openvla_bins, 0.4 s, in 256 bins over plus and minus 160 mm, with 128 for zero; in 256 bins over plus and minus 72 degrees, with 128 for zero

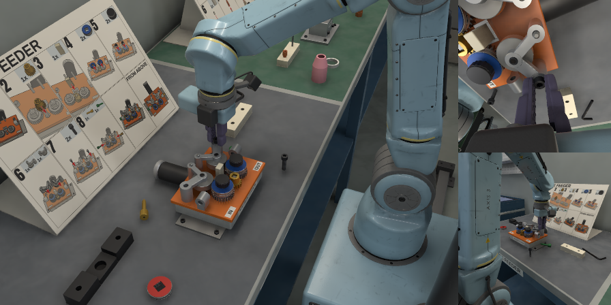R -19 -28 961, 2 75 66, -84 -35 42, 12. Camera 698, -3 -75 -66

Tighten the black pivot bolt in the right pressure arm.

125 129 127 130 184 177 0
